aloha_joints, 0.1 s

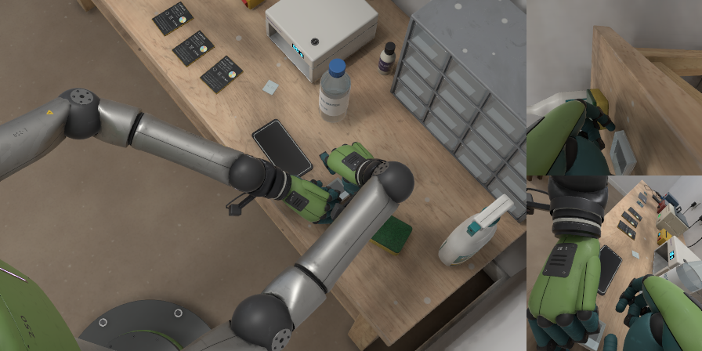R joints 64 1 -29 26 63 -80 -82, 683 -60 872, 0 0 -100, 1 100 0, 18, tips 17 24 106, 17 70 108, 6 43 74, -10 40 66, -21 39 60. L joints 58 15 -87 70 39 -21 -31, 654 -63 816, 71 -1 -70, 1 100 0, 43, tips 15 -7 125, 15 -87 126, 6 -44 75, -10 -40 66, -21 -39 60. Camera 342 -357 2104, 17 31 -94, 79 -61 -6
[1.009, 0.270, -1.511, 1.216, 0.674, -0.361, -0.549, 0.45, 0.015, -0.007, 0.125, 0.015, -0.087, 0.126, 0.006, -0.044, 0.075, -0.010, -0.040, 0.066, -0.021, -0.039, 0.060, 1.115, 0.016, -0.504, 0.454, 1.098, -1.400, -1.438, 0.18, 0.017, 0.024, 0.106, 0.017, 0.070, 0.108, 0.006, 0.043, 0.074, -0.010, 0.040, 0.066, -0.021, 0.039, 0.060]

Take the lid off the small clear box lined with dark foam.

[1.014, 0.259, -1.524, 1.187, 0.692, -0.342, -0.560, 0.44, 0.015, -0.007, 0.125, 0.015, -0.087, 0.126, 0.006, -0.044, 0.075, -0.010, -0.040, 0.066, -0.021, -0.039, 0.060, 1.116, 0.016, -0.504, 0.450, 1.098, -1.399, -1.440, 0.18, 0.016, 0.023, 0.106, 0.017, 0.070, 0.108, 0.006, 0.043, 0.075, -0.010, 0.040, 0.066, -0.021, 0.039, 0.060]
